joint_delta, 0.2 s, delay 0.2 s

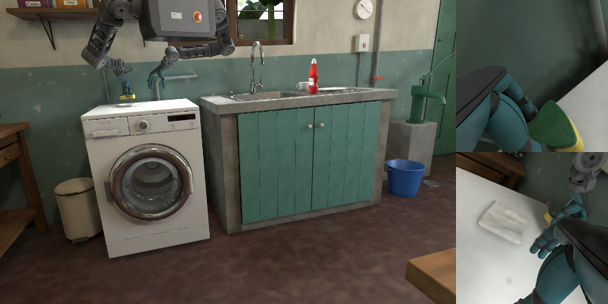R joints 53 45 -88 125 23 -58 53, 404 -29 954, 6 4 -100, 78 63 7, 76, tips 15 1 124, 21 92 126, 4 92 125, -12 93 122. L joints 48 17 -54 65 41 -52 7, 670 72 909, 0 0 -100, -87 49 0, 30, tips 17 -4 124, 21 -50 125, 4 -48 126, -13 -50 123. Torso joints 460. Base. Camera -1284 661 1023, 78 -56 -28, -59 -80 -5

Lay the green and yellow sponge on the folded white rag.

R500500500500500500500501t500500500i500500500m500500500r500500500 L498551505551636482312482t499482499i499508497m501504498r501502499 B500500500
